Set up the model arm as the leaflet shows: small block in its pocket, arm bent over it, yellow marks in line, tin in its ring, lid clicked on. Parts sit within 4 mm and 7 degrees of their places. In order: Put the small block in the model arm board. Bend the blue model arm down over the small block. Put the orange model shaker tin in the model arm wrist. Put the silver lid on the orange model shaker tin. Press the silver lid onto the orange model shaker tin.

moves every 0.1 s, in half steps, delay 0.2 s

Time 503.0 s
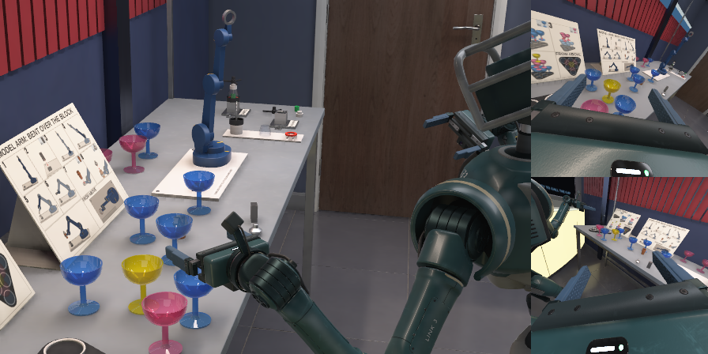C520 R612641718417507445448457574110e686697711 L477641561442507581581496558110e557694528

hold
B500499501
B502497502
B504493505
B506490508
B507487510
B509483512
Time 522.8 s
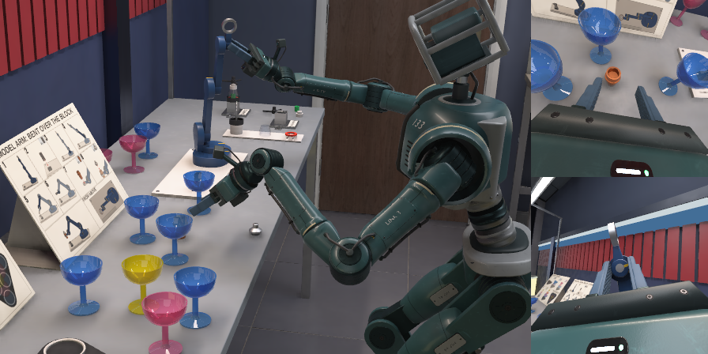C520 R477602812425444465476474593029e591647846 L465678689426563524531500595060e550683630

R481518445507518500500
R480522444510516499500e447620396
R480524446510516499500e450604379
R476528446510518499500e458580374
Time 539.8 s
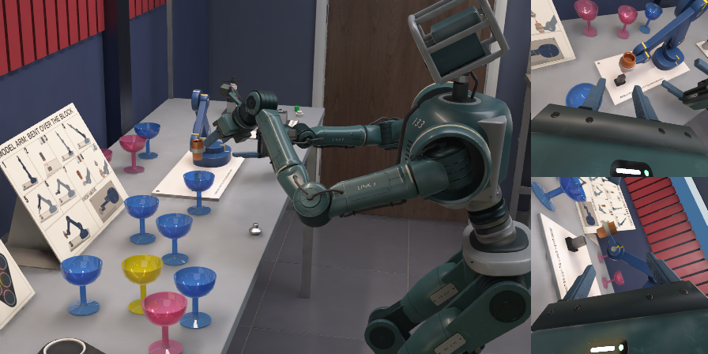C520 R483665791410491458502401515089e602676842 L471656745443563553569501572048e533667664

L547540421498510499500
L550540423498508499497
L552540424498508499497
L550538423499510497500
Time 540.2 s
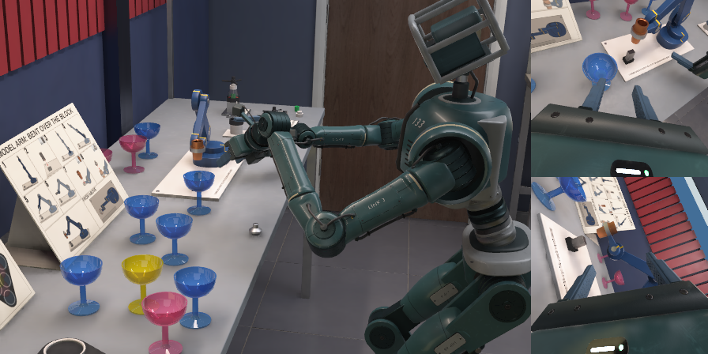C520 R483665791410491458502401515089e602676842 L481664727447563556574502567048e540677646

L549536422499510497500
L548532419499510497500
L547528418499510497500e573502421
L543524420501510496500e573496428
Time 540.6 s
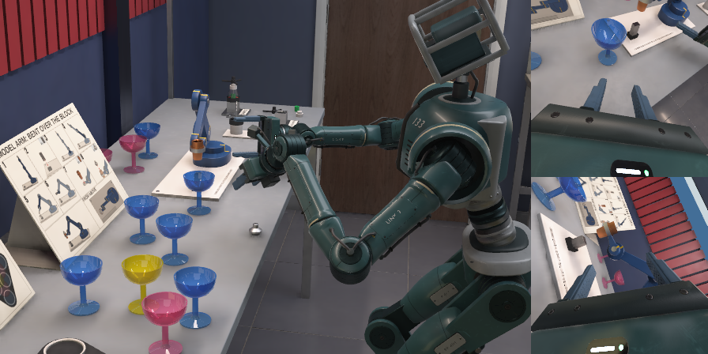C520 R483665791410491458502401515089e602676842 L492672710451564559578502562045e552682627

L536524430499508494500
L527522444498508496500
L515522467499508497500
L503522488
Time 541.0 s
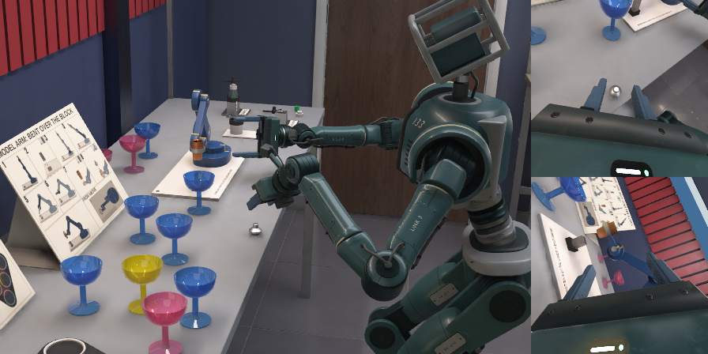C520 R483665791410491458502401515089e602676842 L502678693457566562582501557045e568681611

L499514497500502500500
L500506500
hold
hold
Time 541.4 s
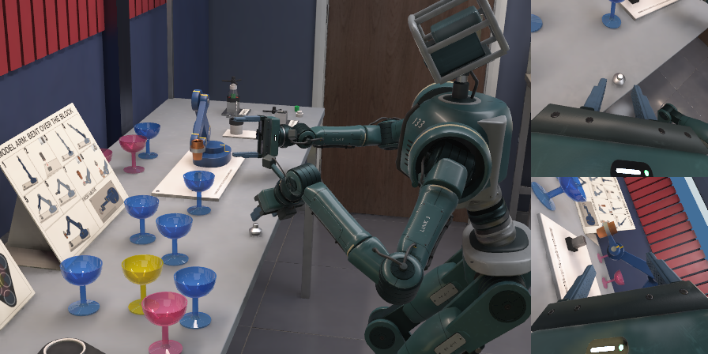C520 R483665791410491458502401515089e602676842 L504682688461567563585500553045e573681607

hold
L493512514500500500497
L486526529500500500491
L481534536
L479536536500500500496
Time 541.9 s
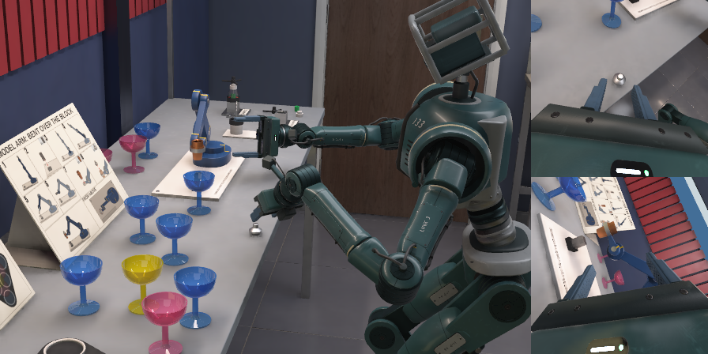C520 R483665791410491458502401515089e602676842 L503683690460567563585500553042e572682608

L482530531
L487522523
L493512510
hold
